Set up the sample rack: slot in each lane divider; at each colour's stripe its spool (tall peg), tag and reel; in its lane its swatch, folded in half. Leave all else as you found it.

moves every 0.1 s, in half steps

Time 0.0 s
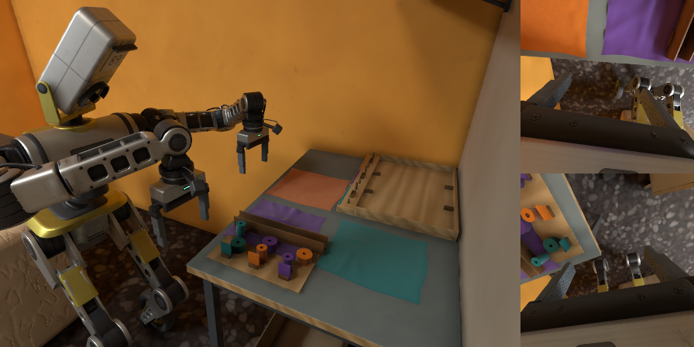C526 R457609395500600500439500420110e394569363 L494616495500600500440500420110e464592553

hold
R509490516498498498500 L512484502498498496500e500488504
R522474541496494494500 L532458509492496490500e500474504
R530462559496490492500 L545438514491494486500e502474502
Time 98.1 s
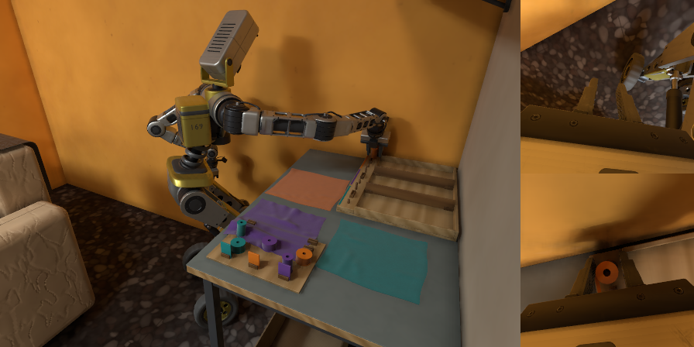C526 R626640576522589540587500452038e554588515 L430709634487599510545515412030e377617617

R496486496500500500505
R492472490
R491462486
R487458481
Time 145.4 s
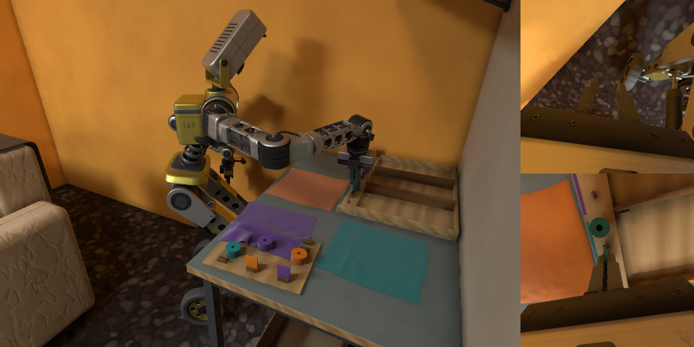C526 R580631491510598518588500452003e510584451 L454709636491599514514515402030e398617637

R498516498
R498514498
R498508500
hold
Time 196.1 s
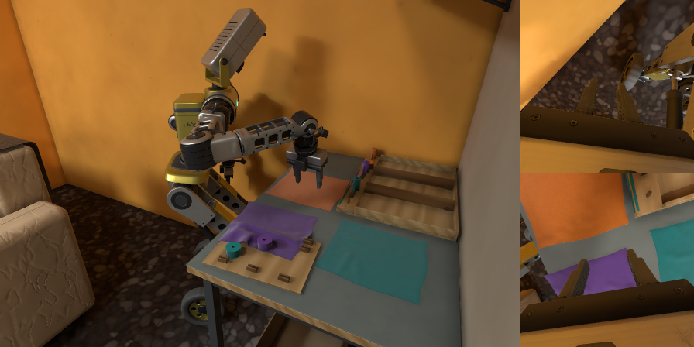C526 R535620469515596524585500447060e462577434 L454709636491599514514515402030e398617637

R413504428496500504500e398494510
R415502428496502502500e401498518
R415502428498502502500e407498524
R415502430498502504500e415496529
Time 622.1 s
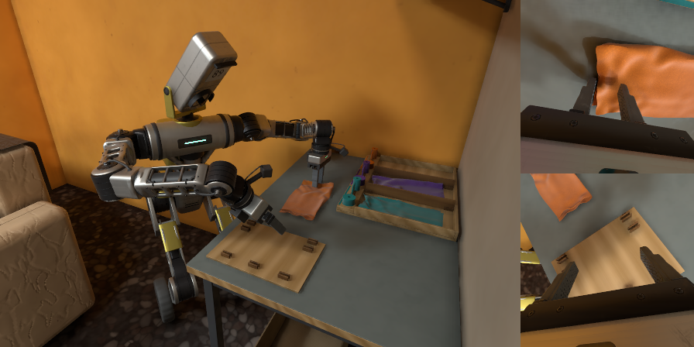C526 R505623424548579539563500423099e410591422 L554646518497600496447495416036e544615587

L504500506
L504498506
L504494506
L504490506
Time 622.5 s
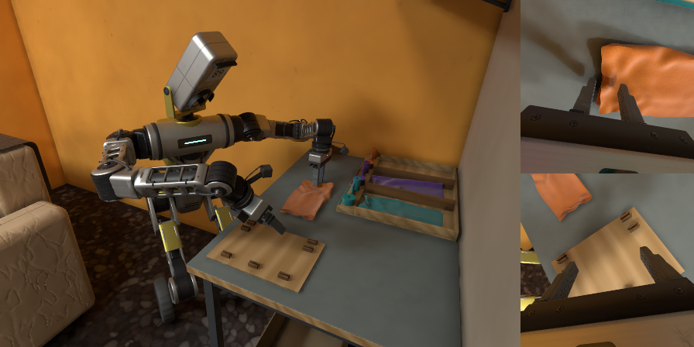C526 R505623424548579539563500423099e410591422 L554645519497600496447495415036e544616587

L504488506
L502488506e498494504
Le498492504
hold
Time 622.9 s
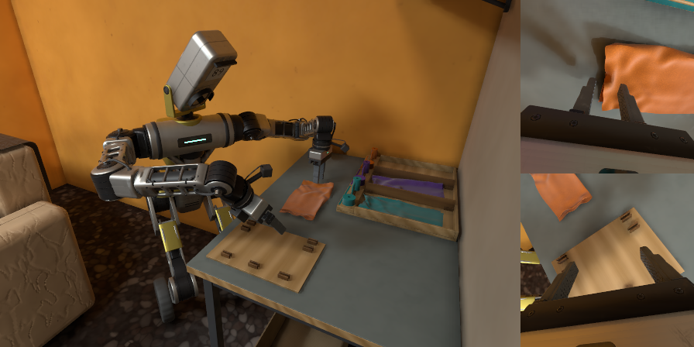C526 R505623424548579539563500423099e410591422 L555643520497600496447495415036e543615588

hold
L500500500
L500500498500500500510
L498504492498502502500
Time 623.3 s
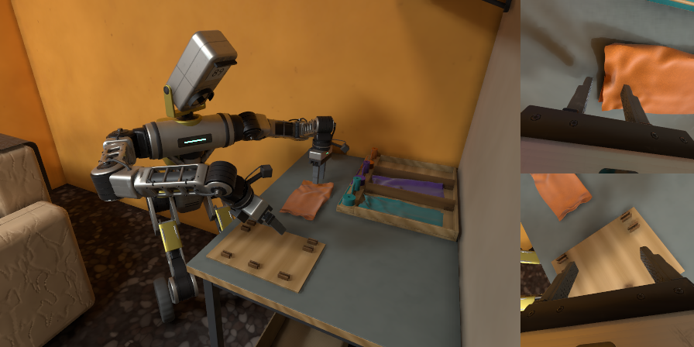C526 R505623424548579539563500423099e410591422 L555643520497600496447495416046e543615588

L497510486
L496516490
L498520496500502500500
L500514498
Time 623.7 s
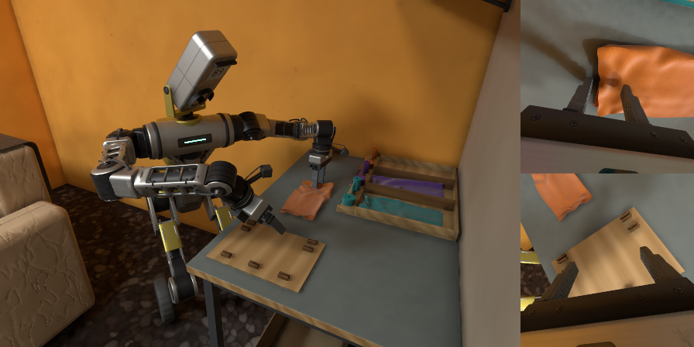C526 R505623424548579539563500423099e410591422 L554647518496600495445494416046e544615588

hold
L500500500
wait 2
L500504500
L500506500
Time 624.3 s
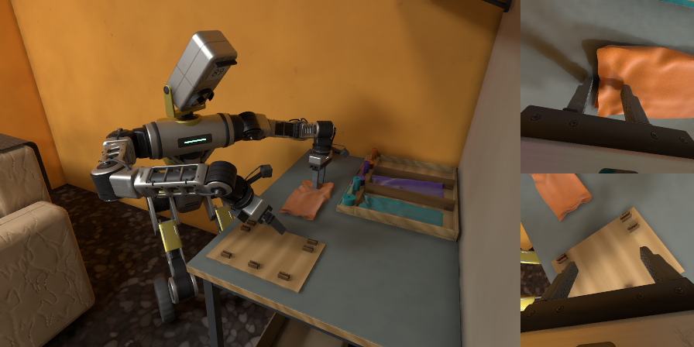C526 R505623424548579539563500423099e410591422 L554647518496600495445494416046e544615588

L498506500
L498506498
L500506498
L500508500
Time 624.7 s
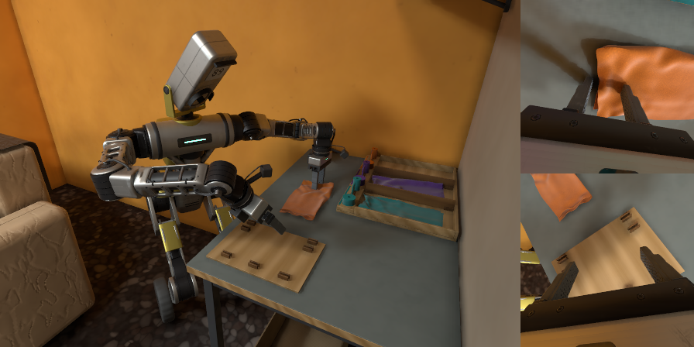C526 R505623424548579539563500423099e410591422 L554648518497600495445494416046e543615588

hold
hold
L498508496498500502488
L496506492
L492506488
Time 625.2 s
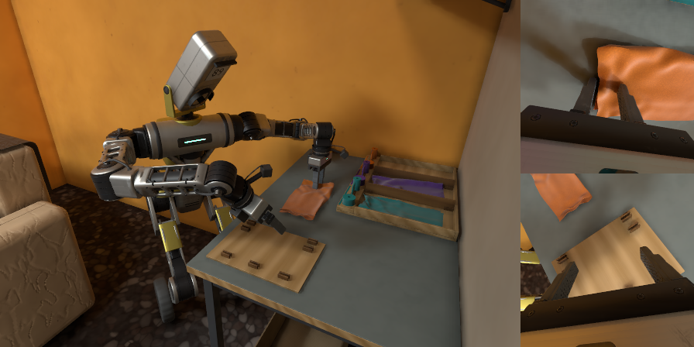C526 R505623424548579539563500423099e410591422 L554648518497600496446495416035e544615588

L494506490496500502500
hold
hold
hold
hold
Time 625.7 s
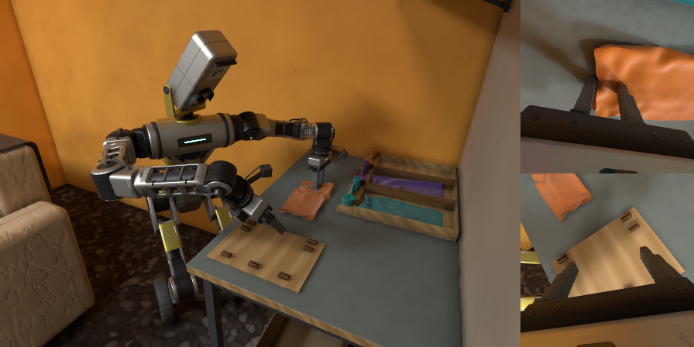C526 R505623424548579539563500423099e410591422 L554648517497600495446495416035e544615587

L494506492496500504490
L492504488496500504490
L492504488496500504497
hold
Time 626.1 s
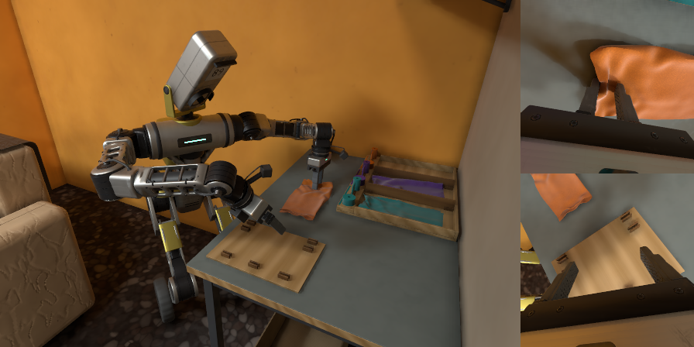C526 R505623424548579539563500423099e410591422 L553648515496600494446493416023e544614587

hold
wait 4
L496504494498500502490
L492506490496500502500
L492504490
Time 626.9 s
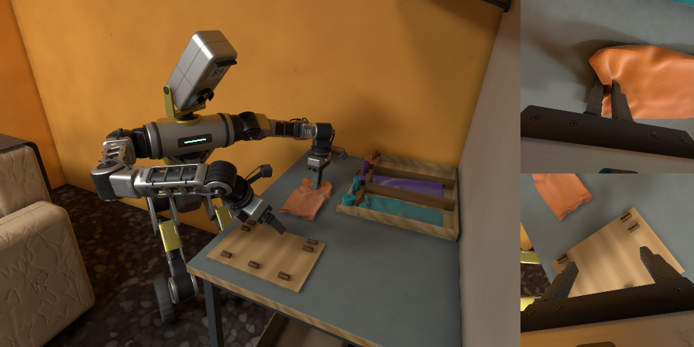C526 R505623424548579539563500423099e410591422 L552648515496600493446492416014e545614587

L494504494498500502497
hold
hold
L500500500500500500500
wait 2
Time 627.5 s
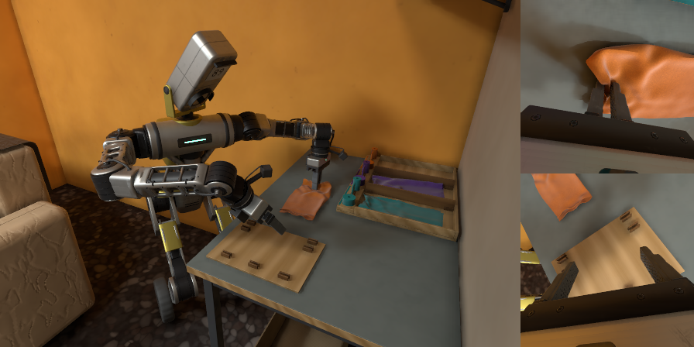C526 R505623424548579539563500423099e410591422 L552648514495600493446491416011e545614586

L500502500500500500504
hold
L500500500500500500497
hold
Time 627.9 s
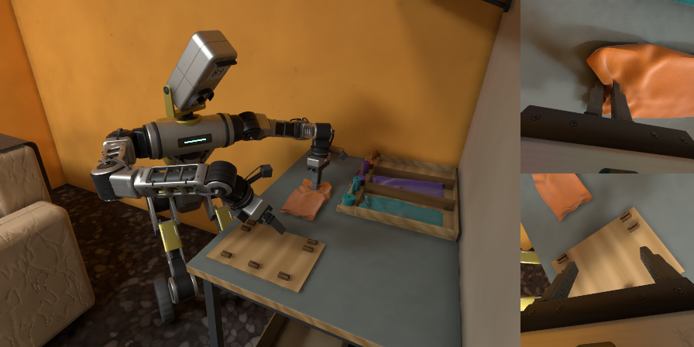C526 R505623424548579539563500423099e410591422 L552648514495600493446491416012e545614586

L500500500500500500497
hold
L500502498500500500495
L498504496500500500495
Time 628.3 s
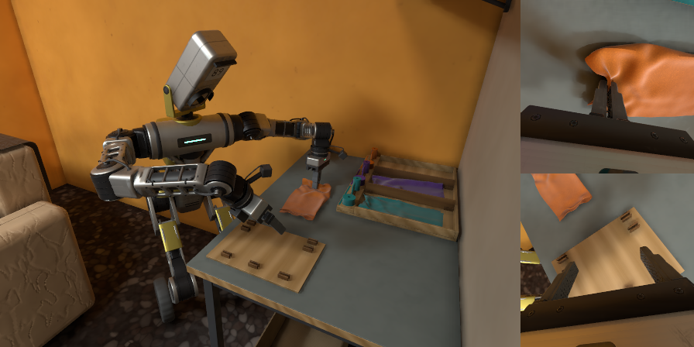C526 R505623424548579539563500423099e410591422 L551647514495600493446491416004e545614586

L498508496
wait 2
L500508498
hold
L500506498
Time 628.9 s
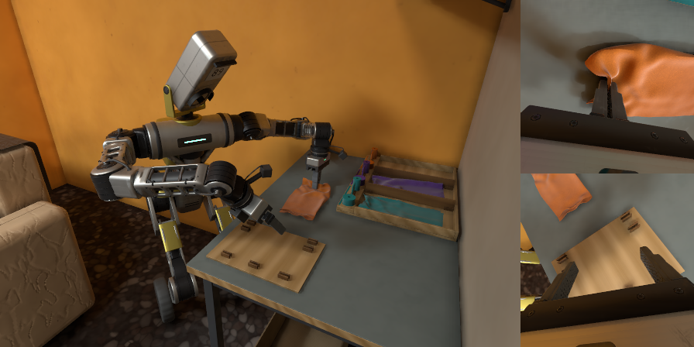C526 R505623424548579539563500423099e410591422 L551647513495600493446491416003e546613586

L500500496502498498500
L500492496504496498500
L498486494504496498500
L498476492502496496500
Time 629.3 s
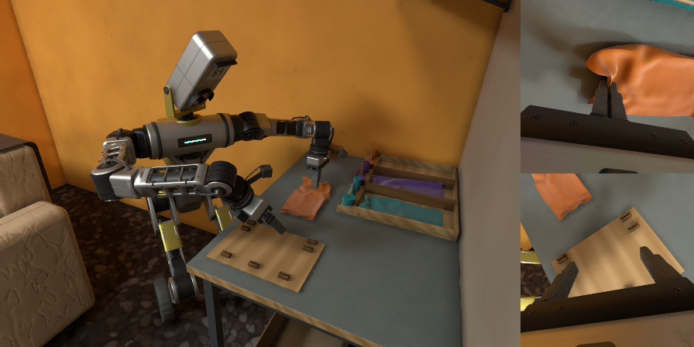C526 R505623424548579539563500423099e410591422 L551645512497600495448494415003e548611584

L496462490502494492500
L492452488502494490500
L489450486502494490500
L492462490502494492500
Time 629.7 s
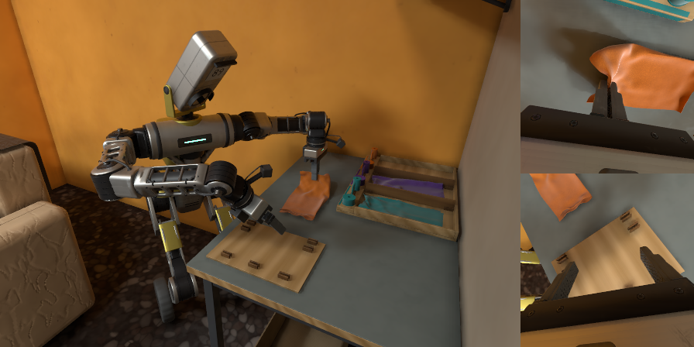C526 R505623424548579539563500423099e410591422 L549635510504600497451499413003e552605580

L496482496
hold
L500500500
hold
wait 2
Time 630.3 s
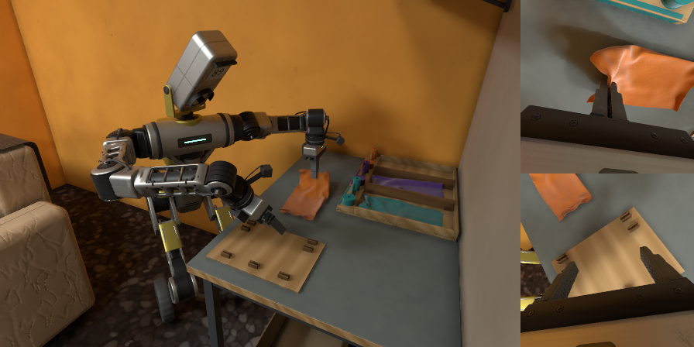C526 R505623424548579539563500423099e410591422 L549633509505600497452500412003e553603578

L493478486498498498500
L485456471498498496500
L479448467498498496500
L479450469496496496500
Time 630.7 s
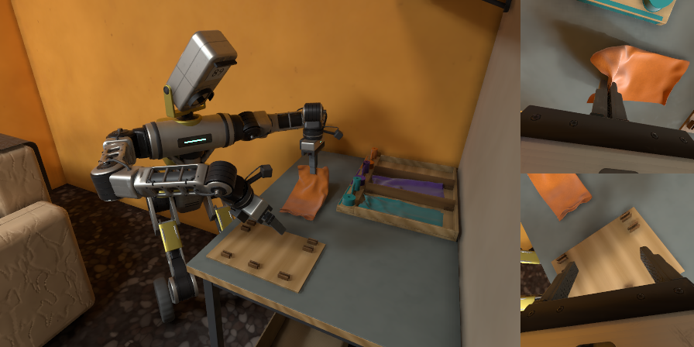C526 R505623424548579539563500423099e410591422 L547626505507600496453500412003e555596573

L481450469496496494500
L483448467496496494500
L483450465496496496500
L481454467496496496500
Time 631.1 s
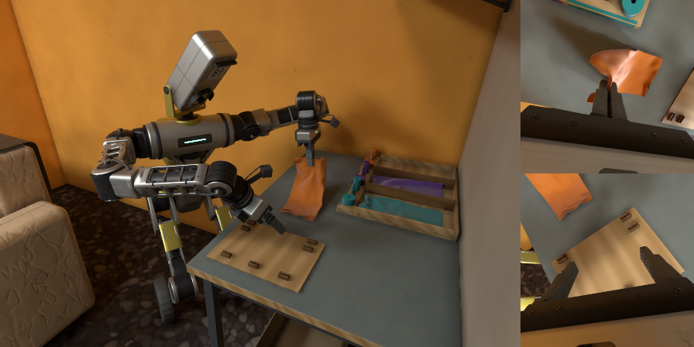C526 R505623424548579539563500423099e410591422 L543615498511599494456499410003e557583566

L481454469496494496500
L481454469496494496500e497456466
L481454469496494496500
L483454471496494496500
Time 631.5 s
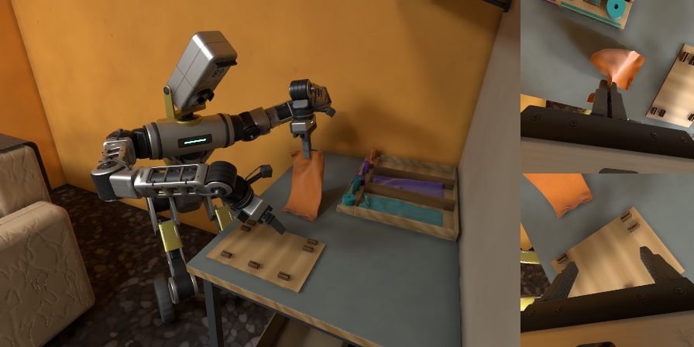C526 R505623424547579539563500423099e410591422 L539605491515599492460499408003e557573559

L489450480494492496500
L494450488494490496500
L496448494494488498500
L498444494496488498500e484460495
